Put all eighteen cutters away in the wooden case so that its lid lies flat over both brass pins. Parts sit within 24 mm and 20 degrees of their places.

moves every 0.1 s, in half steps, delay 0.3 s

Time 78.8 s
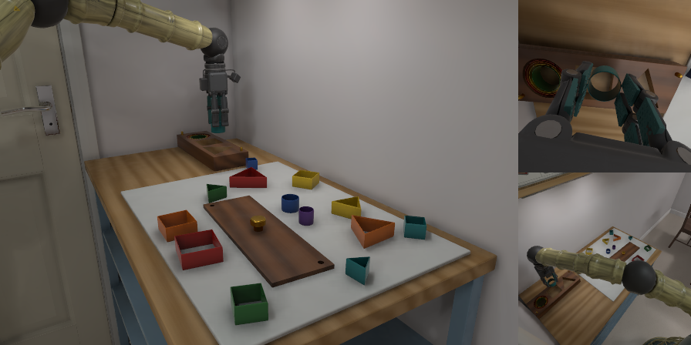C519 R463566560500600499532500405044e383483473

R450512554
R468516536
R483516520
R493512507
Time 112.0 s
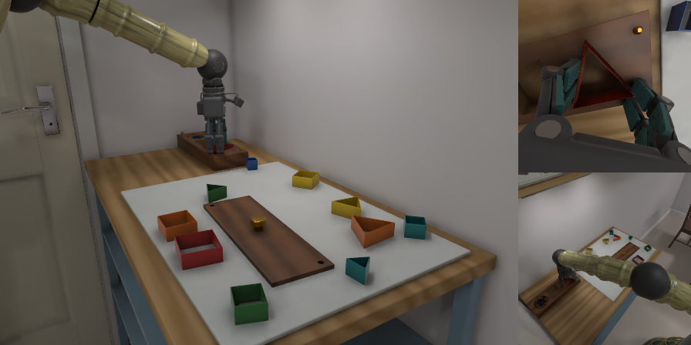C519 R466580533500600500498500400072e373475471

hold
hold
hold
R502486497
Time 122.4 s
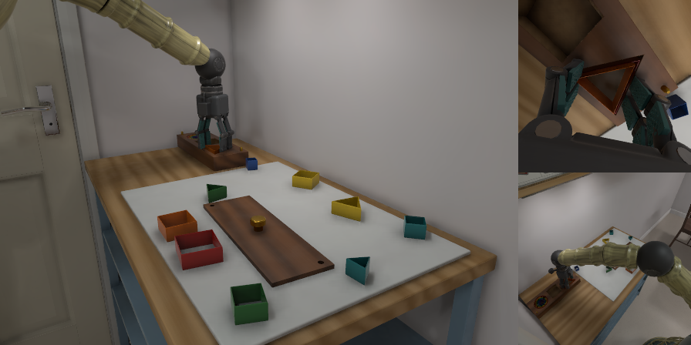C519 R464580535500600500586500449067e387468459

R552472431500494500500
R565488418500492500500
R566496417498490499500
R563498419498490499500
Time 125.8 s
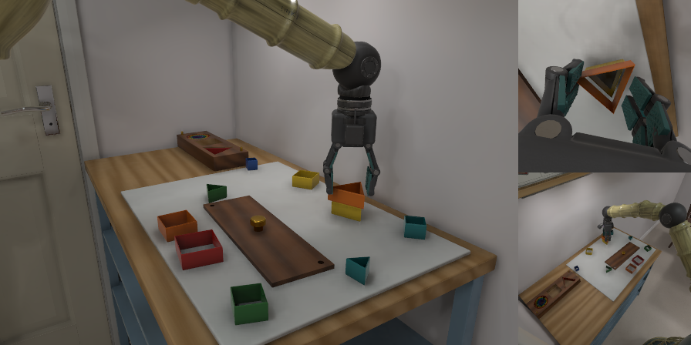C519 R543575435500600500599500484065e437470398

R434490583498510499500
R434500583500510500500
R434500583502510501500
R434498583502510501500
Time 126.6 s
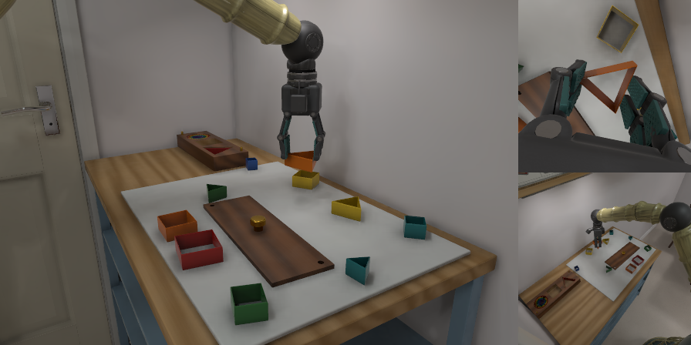C519 R519566465500600500596499474060e420460415

R432500582500510500500
R434498583500508500500
R434498583502508501500
R434500583502510501500
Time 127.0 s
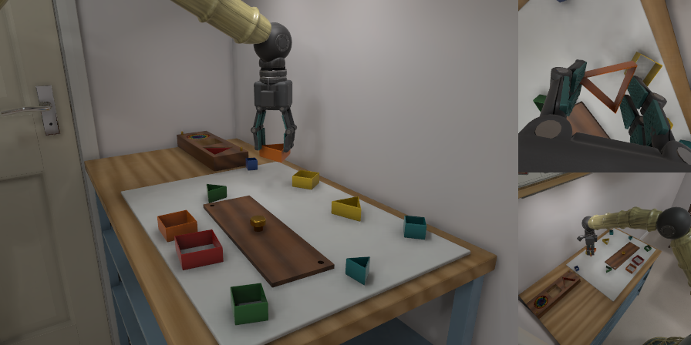C519 R505566484500600500594500466060e410458427

R434500583500510500500
R434498583500510500500
R434498583502510501500e456512551
R435500582502510501500
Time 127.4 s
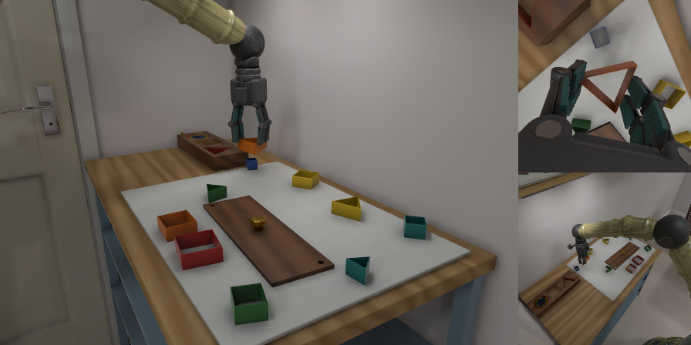C519 R490566502500600500591500459060e400458438

R435504582500508500500
R443506573500506500500
R453512560502506501500
R470516540
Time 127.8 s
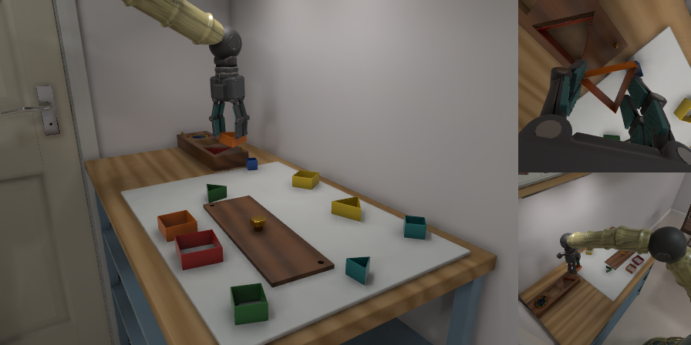C519 R475566521500600500588500452060e390461449

R483516523
R492512509
R497504501500500500500
hold
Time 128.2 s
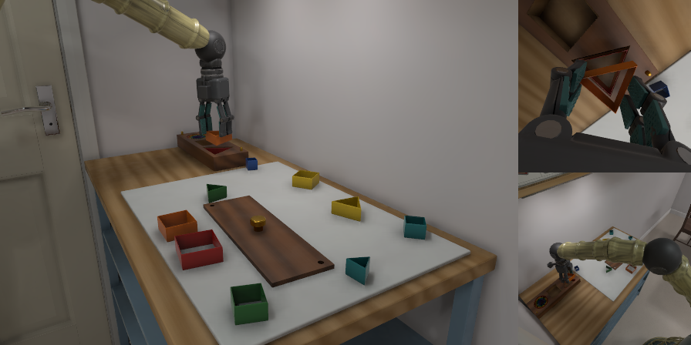C519 R465568534500600500586500449060e384464457

hold
R500512500
R500526500
R499534502
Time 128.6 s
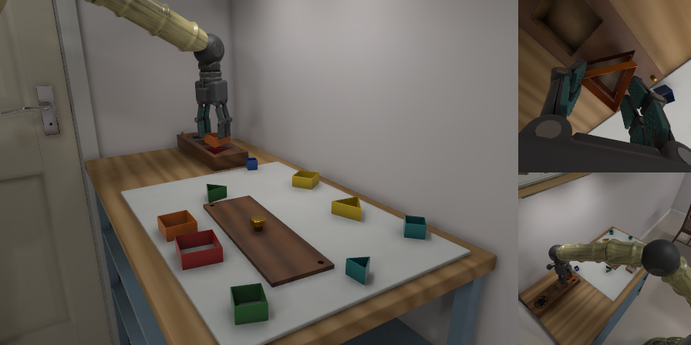C519 R464570535500600500586500449060e384465458

R499530502
R498526499
R498522499
R500514500
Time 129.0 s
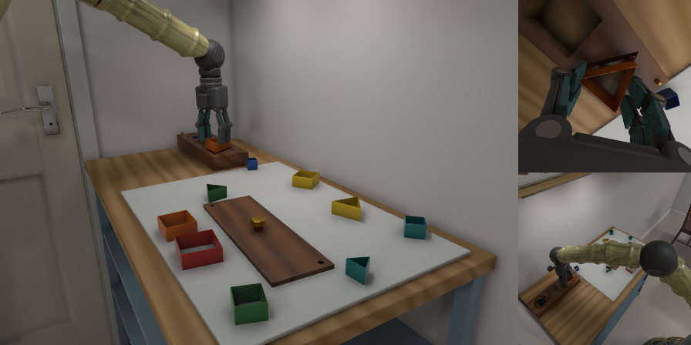C519 R464575535500600500586500449060e385467459

hold
hold
hold
R500500500500500500526
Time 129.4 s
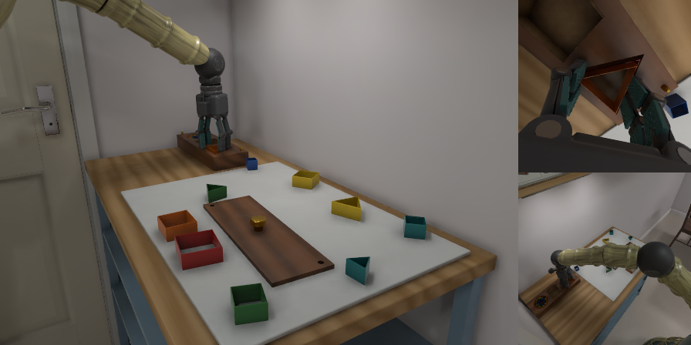C519 R464580535500600500586500449060e386468460

hold
hold
hold
hold
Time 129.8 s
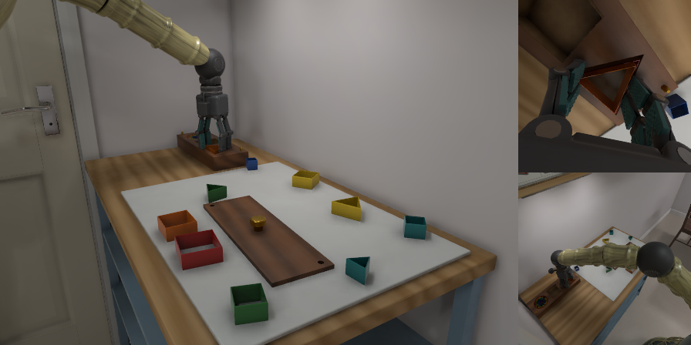C519 R464580535500600500586500449071e386468460

hold
R503476495500500500483
R510454485e492482486
R530454460500498500500
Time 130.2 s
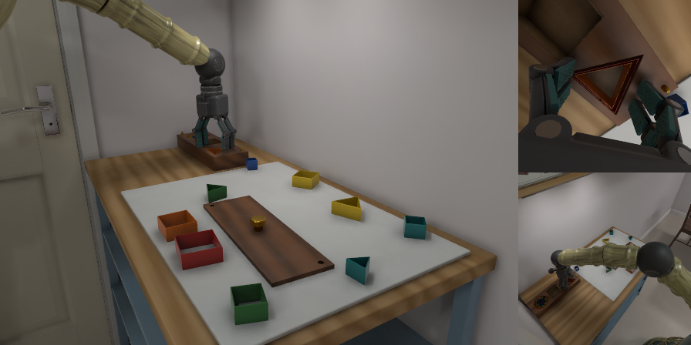C519 R464580535500600500586500449086e386468460

R550472435500494500500
R566488421500492500500
R567496419500490500500
R561496422500490500500
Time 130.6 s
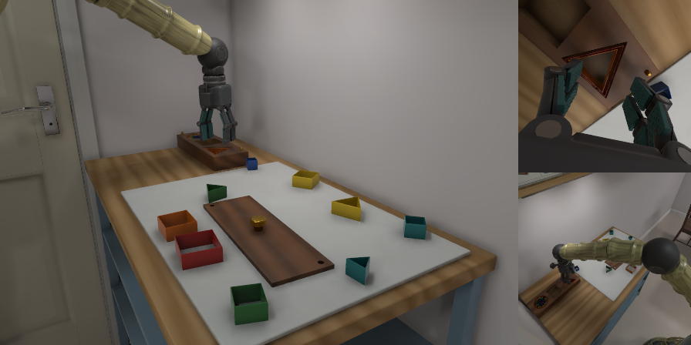C519 R469572529500600500587500450069e386465456

R562498421498490499500
R564498420498490499500e540496459
R564500420500490500500e540496459
R564500420500492500500e542498456
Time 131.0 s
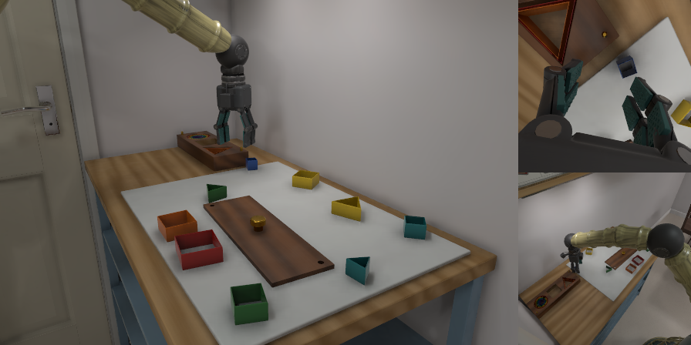C519 R483571511500600500590500457069e396461445

R564498420498492499500
R564498420498490499500
R563498422500490500500
R562498421500490500500
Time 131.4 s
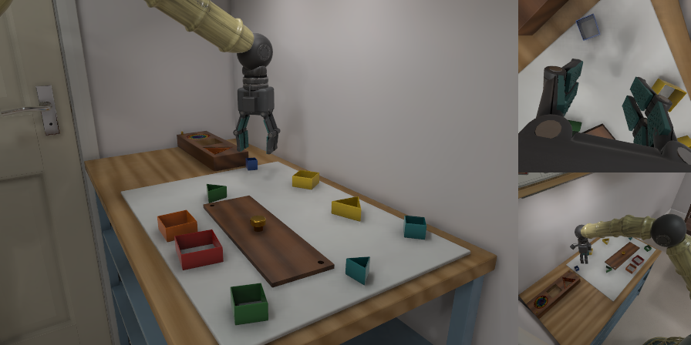C519 R498571493500600500593500463069e406460435

R563500419498490499500
R564500420498492499500
R563498422500492500500
R564498420500490500500
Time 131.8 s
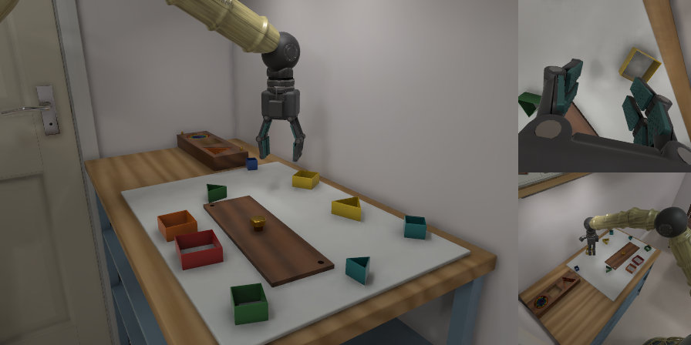C519 R510571478500600500595500470069e416461424

R563498419499490497500
R562500421499490497500e535516458
R559504424500492500500
R553512434500494500500
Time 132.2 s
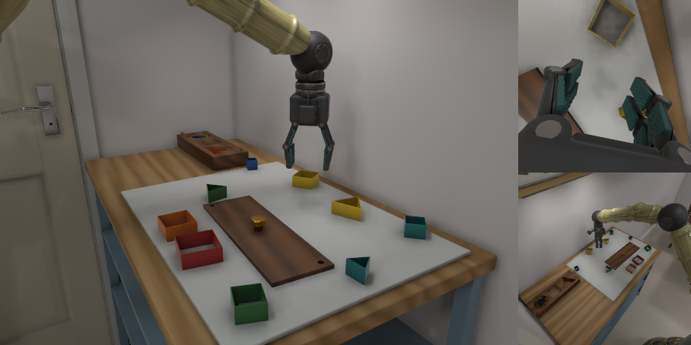C519 R527571458499600500598501478069e426464412

R543520447498494499500
R526522467
R511520486
R502512497
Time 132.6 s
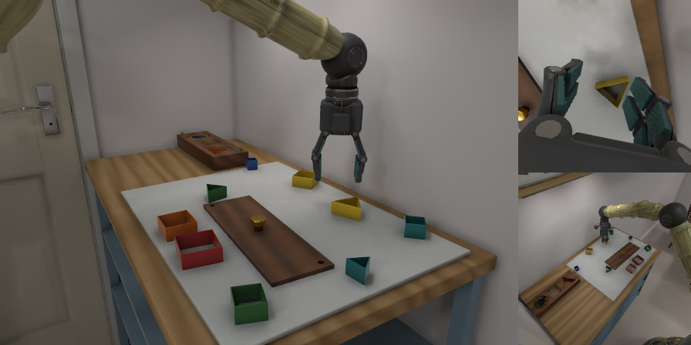C519 R539573442499600500599501484069e434468402

hold
hold
hold
R497514501
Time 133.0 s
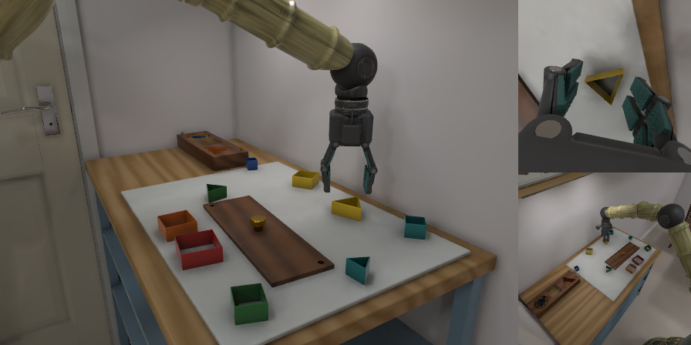C519 R542577439500600500599500485069e438472401

R494528501
R497532501
R499526502
R497512501
hold
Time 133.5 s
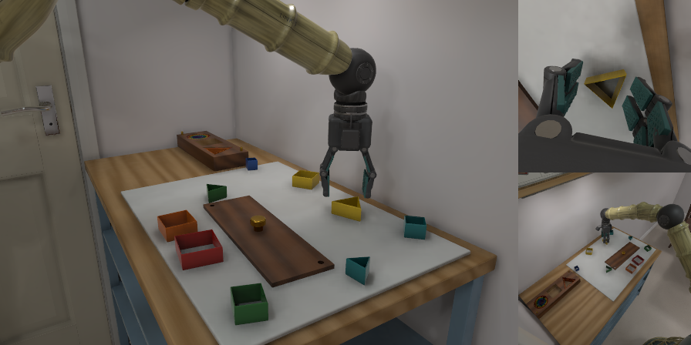C519 R542580439500600500599500485069e438473401

hold
hold
R500500500500500500484
hold
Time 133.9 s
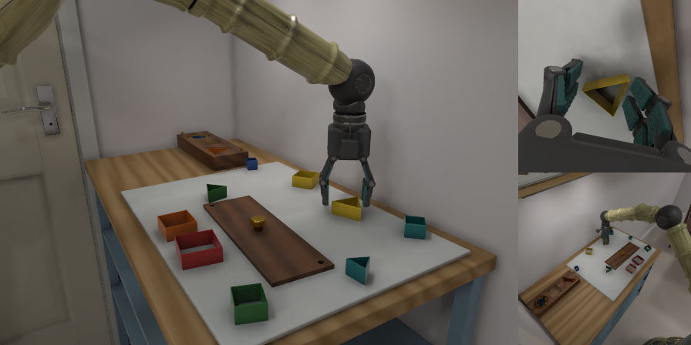C519 R542584439500600500599500485069e439474401

hold
hold
hold
hold
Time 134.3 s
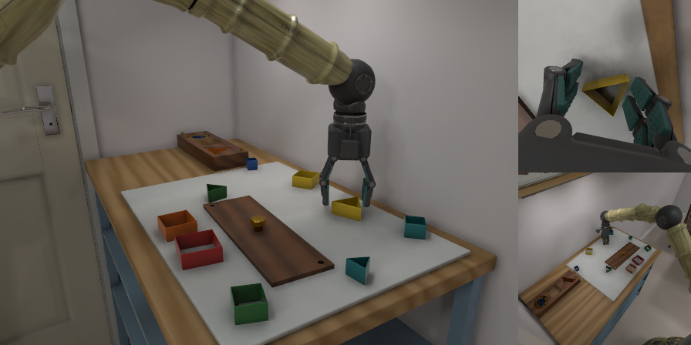C519 R542584439500600500599500485069e439474401

hold
hold
R497470501500500500495
R495440504
R483418520500502500500
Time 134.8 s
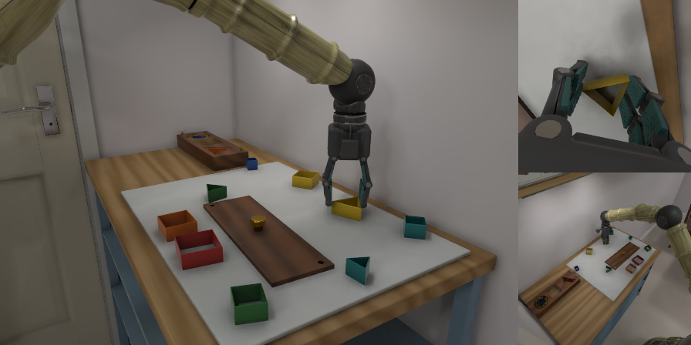C519 R542584439500600500599500485056e439474401

R467420538500504500500
R451444564500506500500
R438474579500508500500
R434492586500510500500
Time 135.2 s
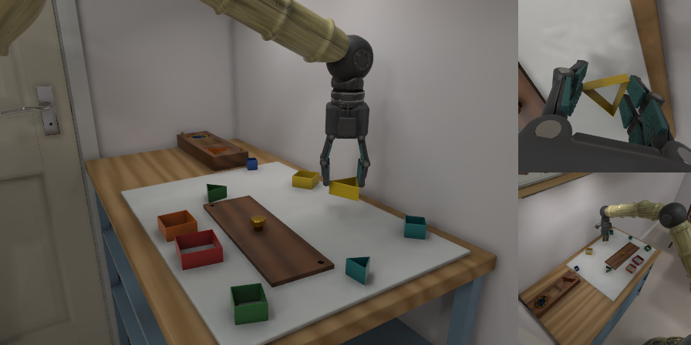C519 R540571442500600500599500483056e436470401

R431498587500510500500e454482558
R431498587500510500500e455486561
R431498587500510500500e458488556
R431500587502510501500e458490552
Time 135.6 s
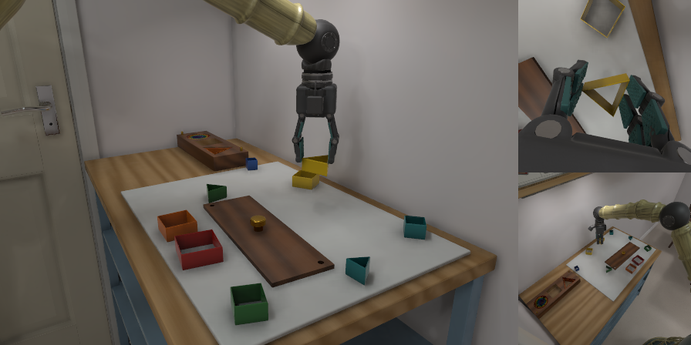C519 R528566457500600500598500478056e426463409

R432500585502510501500
R432498585500510500500
R433498588500510500500
R433498588502508501500
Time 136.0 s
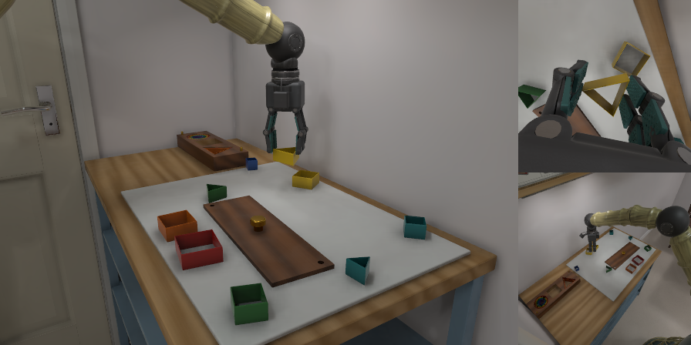C519 R511566478501600500595499469056e416460422

R433500588502508501500
R432500585500510500500
R431498587500510500500
R432498585502510501500e455510552
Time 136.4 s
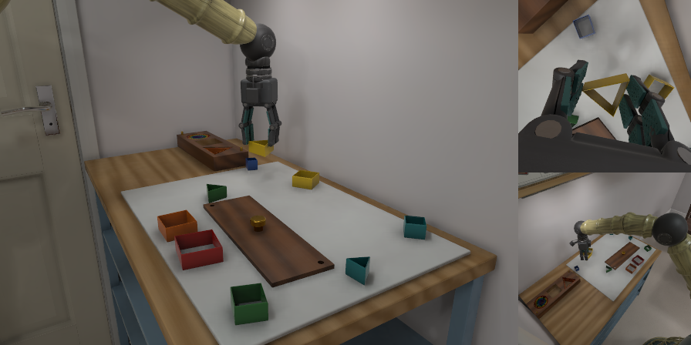C519 R497566498501600500593500463056e406459434

R434500586502510501500
R434502586500510500500
R434502583500510500500
R441506576502508501500
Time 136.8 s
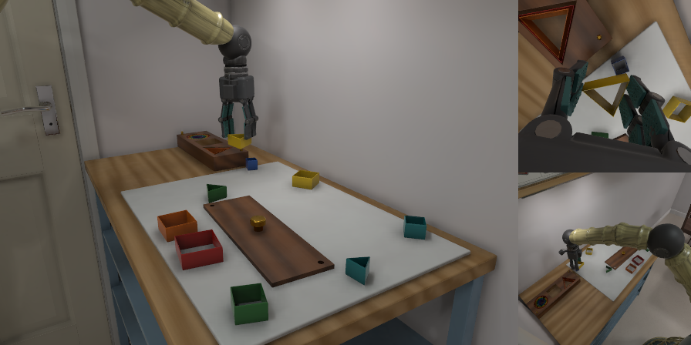C519 R482566517501600500589500455056e396461445

R451510564502504501500
R466516543
R481518523
R492510509
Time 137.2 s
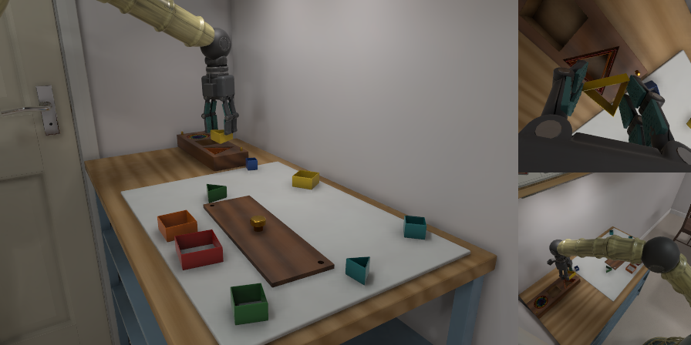C519 R468567534501600500586499449056e387465456

R499504502
hold
hold
R498512499500502500500
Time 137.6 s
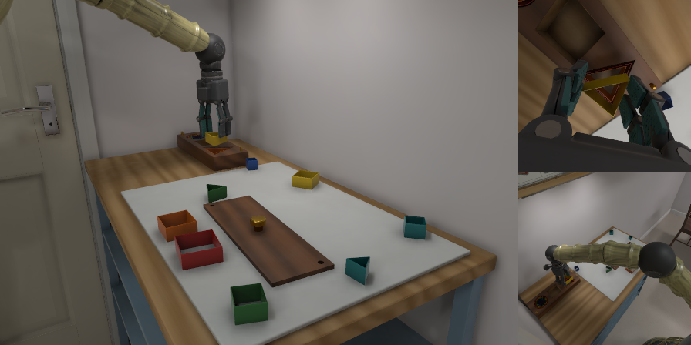C519 R465570539500600500586500449056e385467460

R497526501
R499532502
R500532500
R499528497
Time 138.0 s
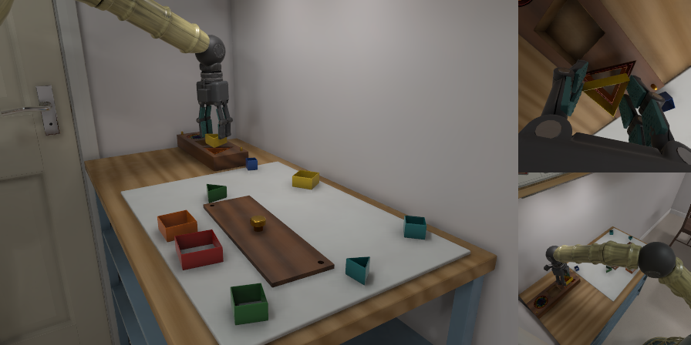C519 R464572539500600500586500449056e385468460

R500522500
R499512502
hold
hold
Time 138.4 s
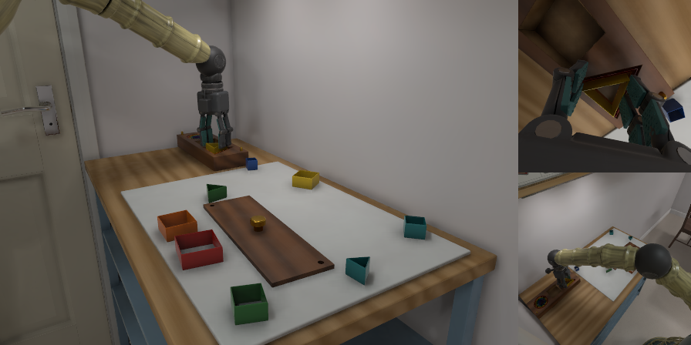C519 R464578539500600500586500449056e386470461

hold
R500500500500500500514
R500500500500500500506
hold
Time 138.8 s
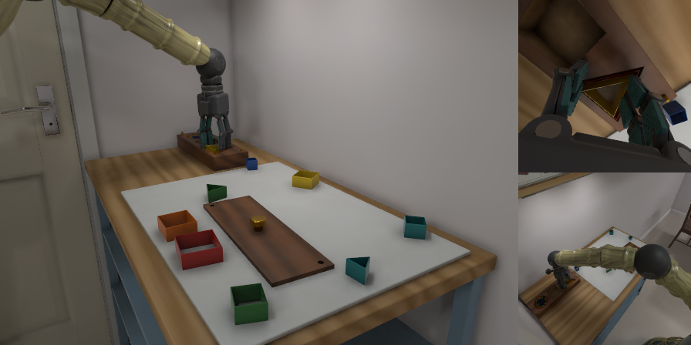C519 R464580539500600500586500449056e387471462

hold
R499496497
R500476496e489492498
R501456484500502500500
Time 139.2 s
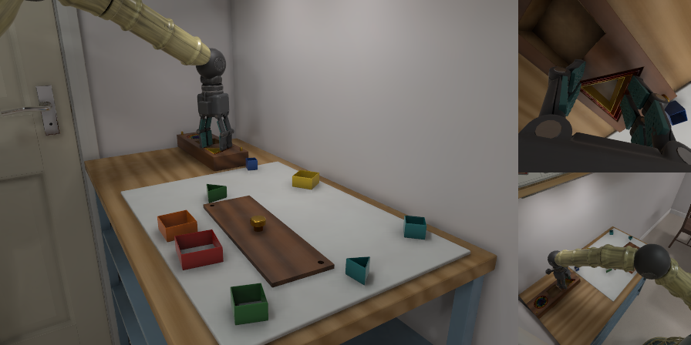C519 R464580539500600500586500449062e387471462

R503456454500504500500
R508470420500508500500
R511486403500512500500
R508494401499512502500
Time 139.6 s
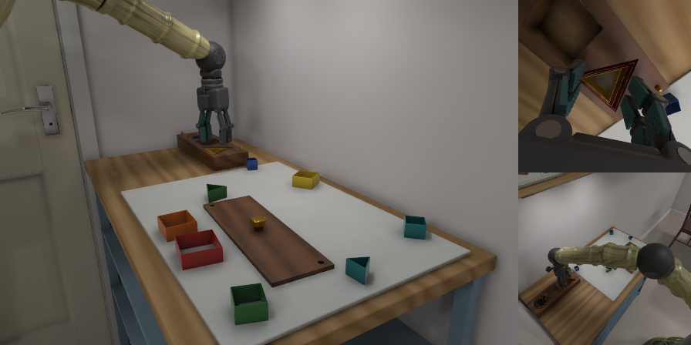C519 R465574536500600500585500448062e385468460

R508498401497512501500
R509500399498514499500
R508500401500514500500
R511498400500512500500e492470460
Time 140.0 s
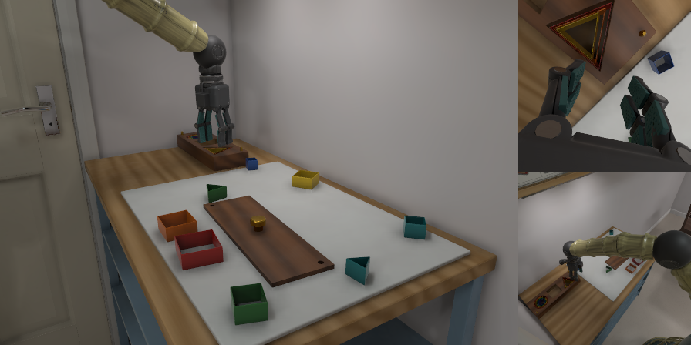C519 R467571515500600501581500441062e383458450

R511498400497512501500e493474462
R509498402497514501500e497474460
R509500402498514499500
R508504404498512499500
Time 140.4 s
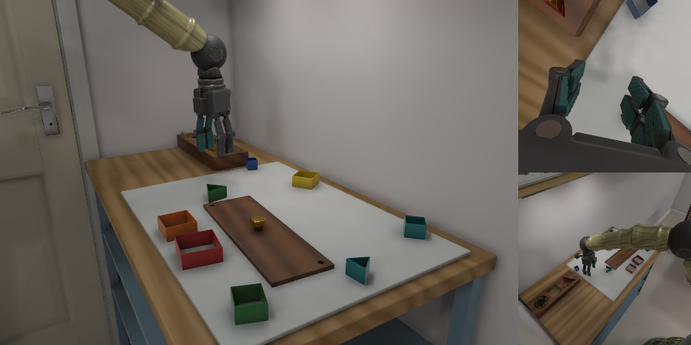C519 R469571493500600501574500433062e382450439

R507512417499510502500
R505518435499506502500
R504524460
R502522482498502499500
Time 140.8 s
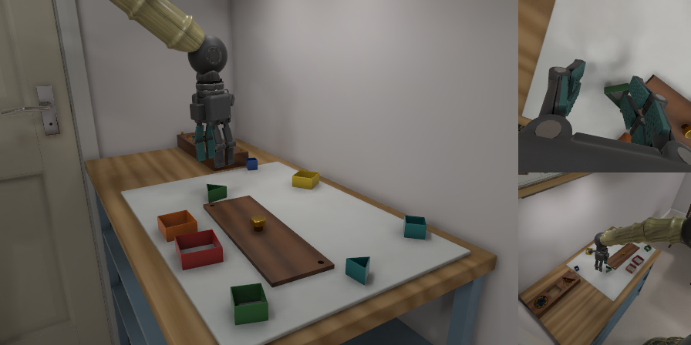C519 R471572472500600501567500426062e382444430

R499512494
R498502499
hold
hold
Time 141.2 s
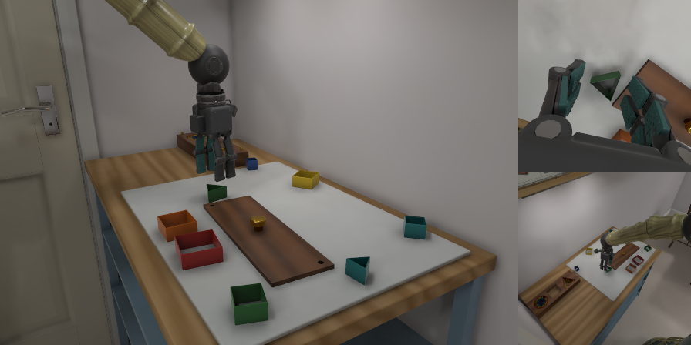C519 R472577464500600500565500424062e385443426

R502516501500498500500
R503530499
R503534499
R500526500
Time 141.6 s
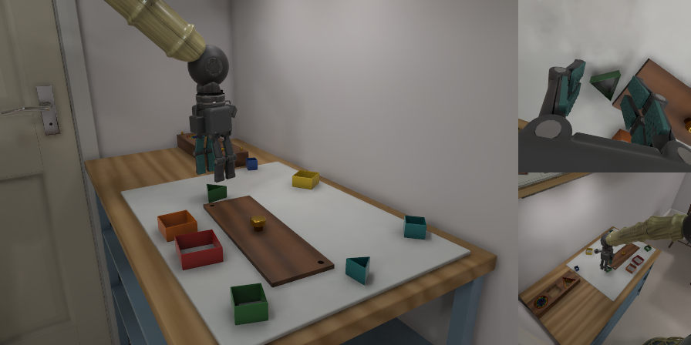C519 R472577464500600500566500425062e385443426

R497512501
hold
hold
hold
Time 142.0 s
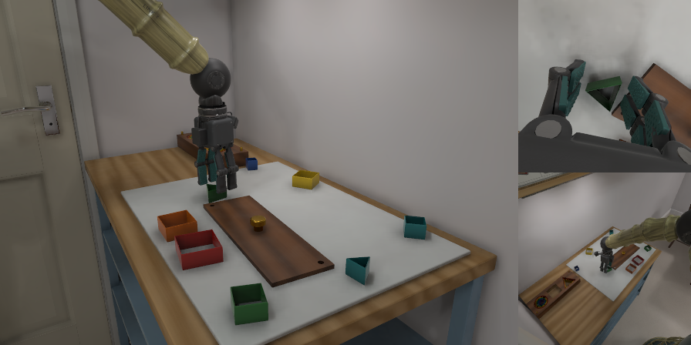C519 R472583464500600500566500425062e389446427

R500500500500500500478
hold
hold
hold
hold
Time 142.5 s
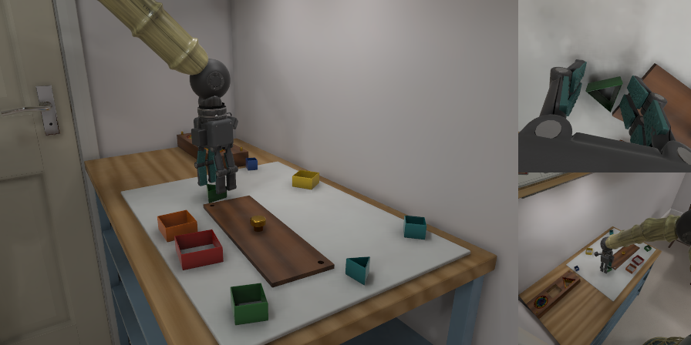C519 R472583464500600500566500425053e389446428

R497500501500500500495
R497484501
R500458500
R500434512500498500500e465484495
R495422535500496500500e460486503
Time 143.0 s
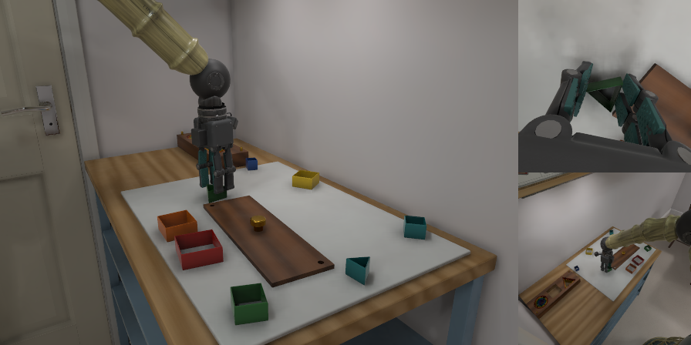C519 R472583464500600500566500425044e389446427

R491434563498492499500
R492462587498490499500
R491486601500488500500
R492498606502486501500
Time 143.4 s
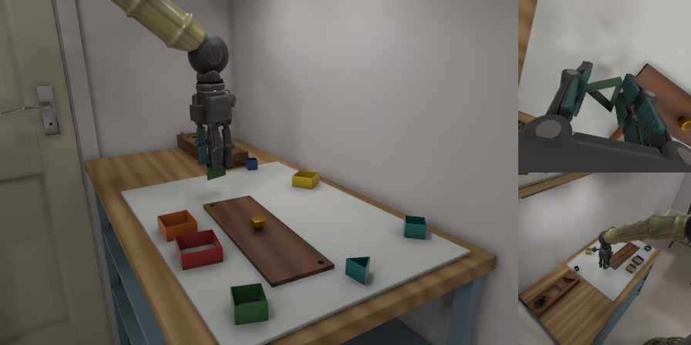C519 R471569469500600500568500426044e382443426

R490500607502486501500
R488500606502486501500
R490502607501486498500
R490502607501486498500e505538553
